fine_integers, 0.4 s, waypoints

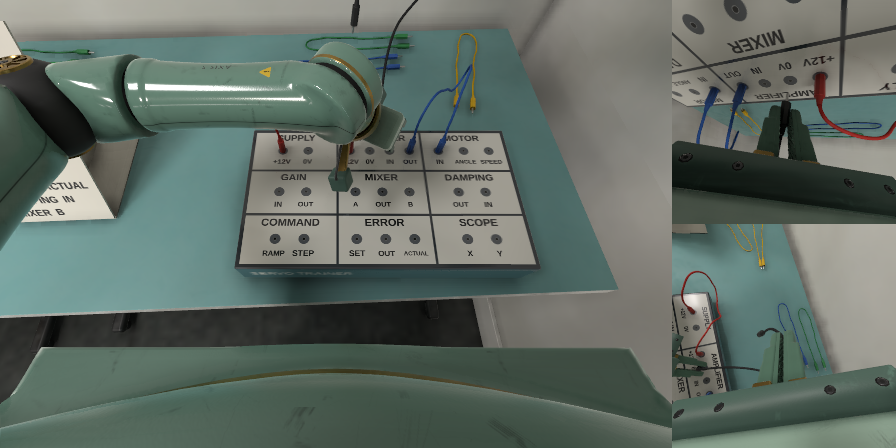R 657 -69 343, 40 54 -74, 90 -7 44, 2. L 519 -61 115, 51 -30 -81, 50 87 0, 11. Base. Head 0 66. Camera 179 0 499, 40 0 -91, 0 -100 0
65682,-6865,34303,-19493,-20793,-11041,234,51864,-6141,11467,6501,24364,-2198,1065,0,0,0,6,11536

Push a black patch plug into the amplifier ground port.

65682,-6858,34323,-19488,-20795,-11048,43,51867,-6143,11487,6502,24361,-2198,48,-14,-15,-3,6,11534
